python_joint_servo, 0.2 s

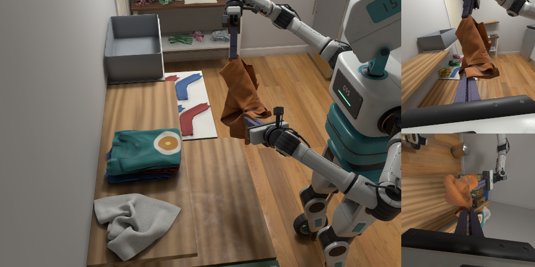R joints 117 44 -84 65 -42 86 -131, 540 -159 1322, 14 76 -63, 20 60 78, 6. L joints 86 53 -76 100 -47 45 133, 520 44 1178, 20 -91 -37, -98 -21 -1, 3. Torso joints 399. Base. Camera 837 1024 2006, -11 -74 -66, -99 15 0
right.servo_j([2.034, 0.775, -1.461, 1.143, -0.738, 1.503, -2.278])
right.gripper.move(0.006)
left.servo_j([1.504, 0.926, -1.326, 1.737, -0.816, 0.788, 2.317])
left.gripper.move(0.003)
torso.move(0.399)
base.move(0.000, 0.000, 0.000)

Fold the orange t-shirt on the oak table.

right.servo_j([2.019, 0.828, -1.495, 1.222, -0.709, 1.435, -2.258])
right.gripper.move(0.007)
left.servo_j([1.626, 0.905, -1.331, 1.649, -0.819, 0.967, 2.376])
left.gripper.move(0.000)
